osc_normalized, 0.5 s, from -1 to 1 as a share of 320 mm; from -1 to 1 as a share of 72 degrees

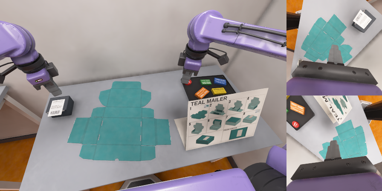R 457 -239 361, 0 -1 -100, -91 42 -1, 0. L 475 269 361, 0 1 -100, 94 35 0, 0. Base. Head -9 53. Camera 124 -11 739, 59 -9 -80, -16 -99 0

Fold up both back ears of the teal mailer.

[0.049, 0.122, -0.300, 0.004, -0.001, -0.399, 1.00, 0.114, -0.016, -0.298, -0.001, -0.002, 0.319, 1.00, 0.000, 0.000, 0.000, 0.000, 0.000]
